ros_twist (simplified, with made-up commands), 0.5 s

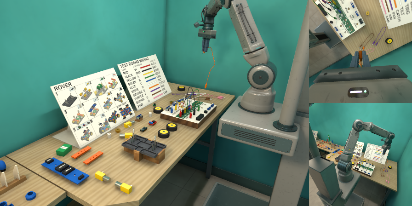R 448 -300 350, 3 5 -100, 89 -45 0, 10. Base. Camera -73 1168 609, 47 -80 -38, -85 -52 2

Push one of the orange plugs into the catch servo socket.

twist: {linear: {x: -0.112, y: -0.075, z: -0.037}, angular: {x: -0.17, y: 0.09, z: -0.16}}
gripper: {position: 0.000}
cmd_vel: {linear: {x: 0.000, y: 0.000}, angular: {z: 0.000}}
